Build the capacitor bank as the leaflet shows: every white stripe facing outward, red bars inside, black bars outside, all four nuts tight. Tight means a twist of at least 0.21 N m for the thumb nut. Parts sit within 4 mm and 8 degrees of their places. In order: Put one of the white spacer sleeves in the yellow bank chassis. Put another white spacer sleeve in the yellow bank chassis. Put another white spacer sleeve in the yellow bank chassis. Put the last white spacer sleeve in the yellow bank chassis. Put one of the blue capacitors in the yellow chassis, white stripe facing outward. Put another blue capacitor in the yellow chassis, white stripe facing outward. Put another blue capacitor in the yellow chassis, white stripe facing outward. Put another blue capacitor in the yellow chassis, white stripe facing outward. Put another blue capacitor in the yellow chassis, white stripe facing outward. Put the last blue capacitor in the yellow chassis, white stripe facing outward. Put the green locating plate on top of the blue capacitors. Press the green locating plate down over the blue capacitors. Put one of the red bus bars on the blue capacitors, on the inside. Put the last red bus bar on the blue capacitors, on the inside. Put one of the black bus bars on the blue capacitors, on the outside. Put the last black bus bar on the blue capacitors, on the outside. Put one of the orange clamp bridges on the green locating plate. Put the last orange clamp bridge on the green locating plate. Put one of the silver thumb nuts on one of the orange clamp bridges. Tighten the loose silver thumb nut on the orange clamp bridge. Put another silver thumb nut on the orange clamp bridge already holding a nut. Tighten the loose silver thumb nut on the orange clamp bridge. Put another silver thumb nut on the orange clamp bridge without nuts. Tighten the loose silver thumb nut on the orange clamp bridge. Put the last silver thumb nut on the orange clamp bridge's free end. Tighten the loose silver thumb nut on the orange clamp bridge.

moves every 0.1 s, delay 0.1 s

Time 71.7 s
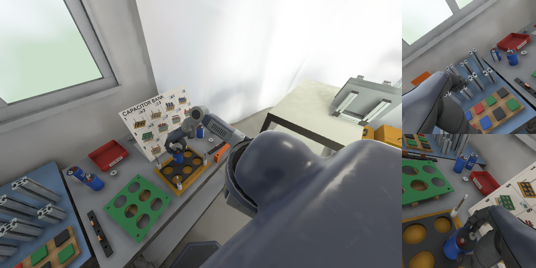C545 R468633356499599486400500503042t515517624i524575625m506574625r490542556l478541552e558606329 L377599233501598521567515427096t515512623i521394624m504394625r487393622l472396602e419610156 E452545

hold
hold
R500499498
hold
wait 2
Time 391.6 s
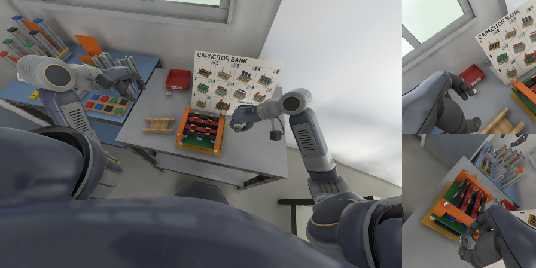C563 R533626320502600504402501522013t515527624i515566626m506545563r490542556l478541551e597612261 L439595342519598510471515405040t515481624i524426626m506426626r490460566l478461559e410616277 E512563

R460494475497485501500
R469494480498488501500
R478495484498491501500
R488497490
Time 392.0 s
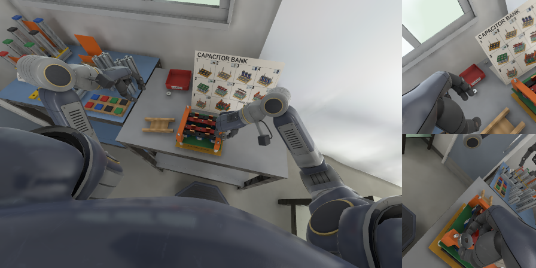C563 R519624311501600501400501504013t515527624i515566626m506545563r490542556l478541551e593611268 L439595342519598510471515405040t515481624i524426626m506426626r490460566l478461559e410616277 E512563

R495499496
R499500499500500501500
hold
hold
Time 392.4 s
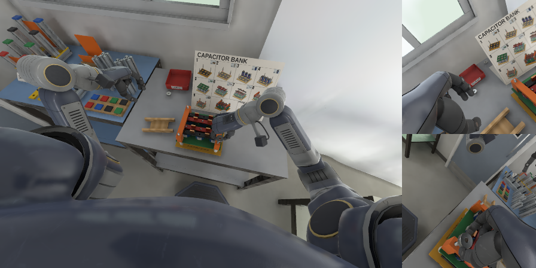C563 R518624310500600500400500503013t515527624i515566626m506545563r490542556l478541551e593611268 L439595342519598510471515405040t515481624i524426626m506426626r490460566l478461559e410616277 E512563

hold
hold
R501500499
R502500500
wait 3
